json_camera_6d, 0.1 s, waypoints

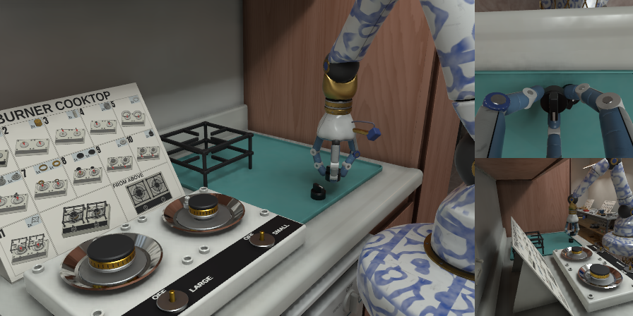R 226 35 1028, 2 93 37, -95 13 -28, 32, tips 0 -23 147, 20 11 146, -21 13 146. Base. Camera 472, -2 -93 -36
{"arm": {"position": [0.226, 0.035, 1.028], "rotation": [0.306, 0.351, -0.885, -0.952, 0.130, -0.278], "gripper": 0.032, "thumb": [0.000, -0.023, 0.147], "index": [0.020, 0.011, 0.146], "middle": [-0.021, 0.013, 0.146]}, "base": [0.000, 0.000, 0.000]}

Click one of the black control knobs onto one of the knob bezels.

{"arm": {"position": [0.165, 0.053, 0.947], "rotation": [0.307, 0.345, -0.887, -0.952, 0.126, -0.280], "gripper": 0.017, "thumb": [0.000, -0.016, 0.144], "index": [0.014, 0.008, 0.143], "middle": [-0.013, 0.008, 0.143]}, "base": [0.000, 0.000, 0.000]}
